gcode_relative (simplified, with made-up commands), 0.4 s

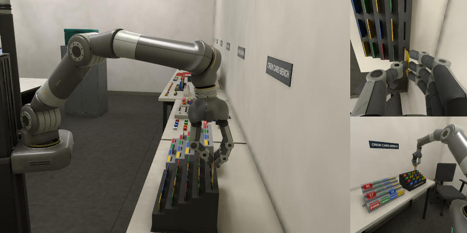R 583 -491 227, 16 -6 -99, 93 -33 17, 0, tips 0 -13 175, 30 8 177, 0 8 178, -30 8 177. Base. Camera 248 -1273 567, 26 93 -26, 97 -26 2

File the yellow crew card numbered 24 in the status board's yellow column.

G91 G1 X2.8 Y55.1 Z20.8 A0.0 B0.0 C0.0 S0.3
M100 (thumb) 0.0 1.0 0.0
